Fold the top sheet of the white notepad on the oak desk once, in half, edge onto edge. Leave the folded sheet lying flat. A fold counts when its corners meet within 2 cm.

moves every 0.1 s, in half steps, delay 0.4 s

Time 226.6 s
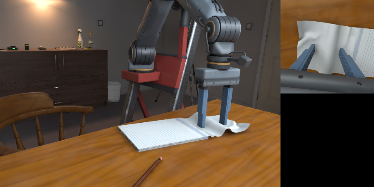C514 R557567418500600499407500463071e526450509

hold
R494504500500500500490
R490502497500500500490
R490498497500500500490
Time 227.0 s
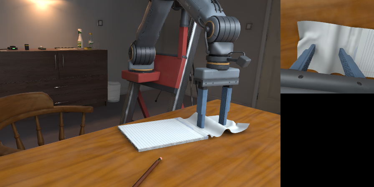C514 R556567418500600499407500463071e526450509

R492496497
R490490497500500500490
R488488497500500500490
R488486497500500500474
R488484495500500500470
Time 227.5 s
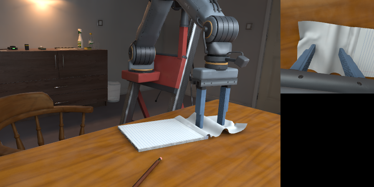C514 R555567418500600500407500463061e525450509

R488482495
R487480493500500500497
R483478493
R481480492
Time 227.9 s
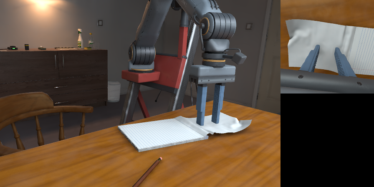C514 R553564417500600500407500463035e524449509

R488488495
hold
hold
hold
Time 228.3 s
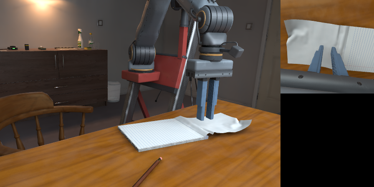C514 R549560415500600500407500463023e522448510

R512492503500522500507
R525488508502544500515
R541486513502558500500
R553490514500568500523
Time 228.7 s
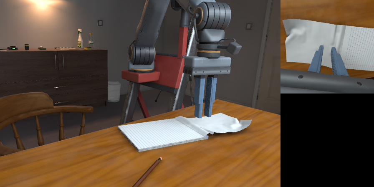C514 R548558415500600500407500463023e522448510

R563492517500574500500
R569496518500576500513
R569500518500578500500
R567506520500578498500
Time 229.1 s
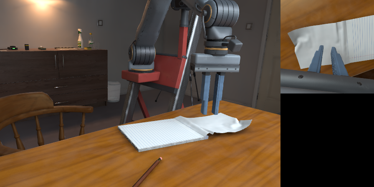C514 R555556417500600500400500497028e524448511

R555510517500574498500
R543510514500568498500
R529510508500554498500
R518508505500540500503
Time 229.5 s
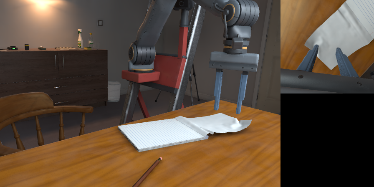C514 R571556421499600500419500559052e532449512

R508504503500522500500
R502502500
hold
hold
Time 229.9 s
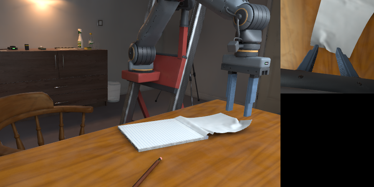C514 R578558423499600500451500587052e535451512

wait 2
R496510498500500500504
R492520495500500498508
R492526495
R496524498500500500503
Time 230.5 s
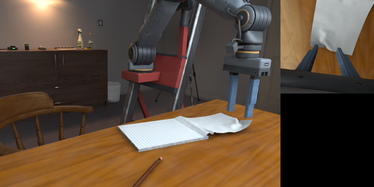C514 R579558423500600500454500589055e535451512

R500522500
R500518500500498500504
R500514500
R500512500500500500504
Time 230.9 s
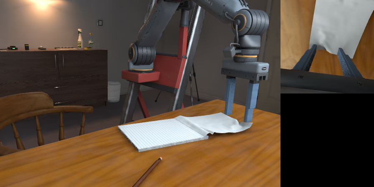C514 R577563422501600500454500589066e535452510

hold
R500504500500500500503
hold
R500502500500500500504
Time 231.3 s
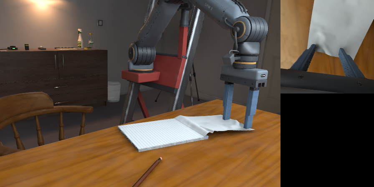C514 R577566422500600500453500588070e536453510

R500496500
R500484502498500500509
R496466502
R492458501
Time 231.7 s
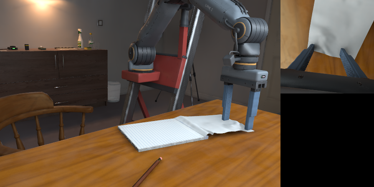C514 R577567422500600501453500588077e536453509

R492472499
hold
hold
hold
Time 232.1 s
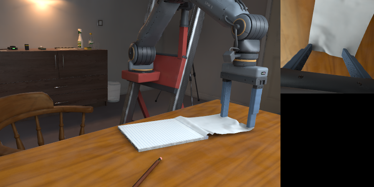C514 R577563422500600500453500588090e535452511

R492496499500478500510
R480492496500454500524
R468490493500436500500
R462492493500426500500
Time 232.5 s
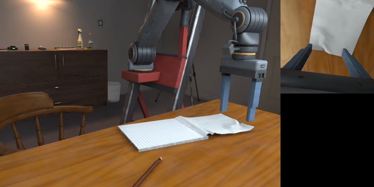C514 R576560422500600500453500588090e534450512

R460496493500424500500
R459500491500424502500
R461502491500426502500
R468504493500428500500
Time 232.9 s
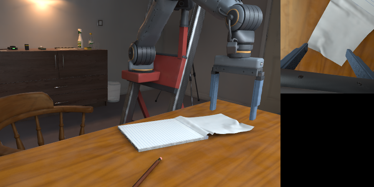C514 R570558421501600500419501559114e531449512

R472506494500434500500
R478508496500440502500
R486508497500450502500
R490508499500462500500
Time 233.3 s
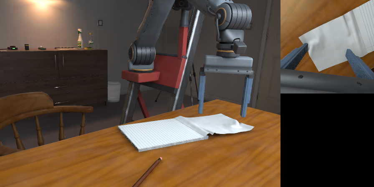C514 R563558420500600500401500512114e528448512

R494506500500480500500
hold
hold
R500500500500500500500
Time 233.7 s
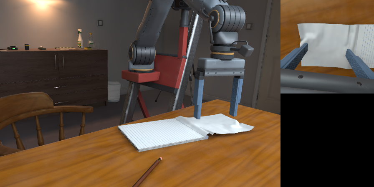C514 R558560419500600500405500470114e527449511

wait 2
R498510500
R498520500498498500500
R498524500
R500520500
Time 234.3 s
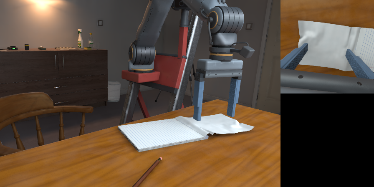C514 R558560419500600500407500464114e526449510

R500518500
R500514500
hold
hold
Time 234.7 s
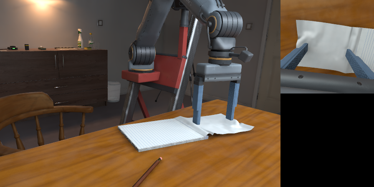C514 R558564419500600500407500464114e526449510

hold
R500504502500500500490
R500504502500500500490
R500504502502500500490
